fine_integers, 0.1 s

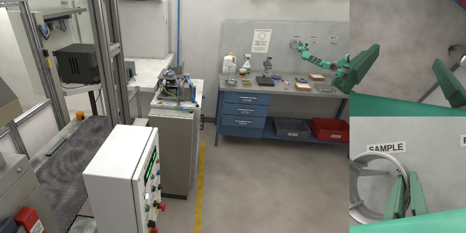R 270 -973 1322, 2 -90 43, -98 6 17, 10. L 309 32 1166, 8 -5 -100, -98 -21 -6, 104. Base. Camera 1636 2016 1924, 6 -86 -50, -100 -7 0
27029,-97341,132236,9412,-7663,12396,1002,30868,3153,116633,-24358,19656,-1410,10400,0,0,0

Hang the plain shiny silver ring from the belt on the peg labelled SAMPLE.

27042,-97503,130568,9388,-7694,12427,29,30873,3163,116635,-24353,19653,-1395,10400,26,1,1
